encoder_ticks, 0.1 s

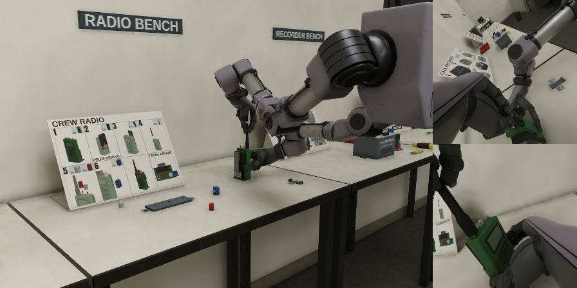R joints 49 -15 34 54 -47 -6, 679 105 845, -14 85 -50, 99 17 1, 54, tips 16 13 124, 24 82 126, 5 82 125, -12 43 55, -28 40 51. L joints 56 -8 67 29 -104 -55, 656 105 994, 2 2 -100, -30 95 1, 3, tips 15 -37 124, 21 -52 124, 5 -58 125, -12 -43 56, -28 -41 51. Torso joints 421. Base. Camera -640 875 1229, 88 -43 -19, -44 -90 -1
2601,1872,2436,2657,1512,1982,54,16,13,124,24,82,126,5,82,125,-12,43,55,-28,40,51,2681,1957,2815,2377,860,1423,3,15,-37,124,21,-52,124,5,-58,125,-12,-43,56,-28,-41,51,421,0,0,2048

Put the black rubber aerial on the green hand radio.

2603,1872,2429,2663,1515,1974,39,17,47,116,25,66,124,3,63,120,-12,43,55,-28,40,51,2676,1885,2812,2119,894,1685,18,15,-31,124,22,-66,125,5,-65,125,-12,-42,61,-28,-40,55,421,0,0,2048
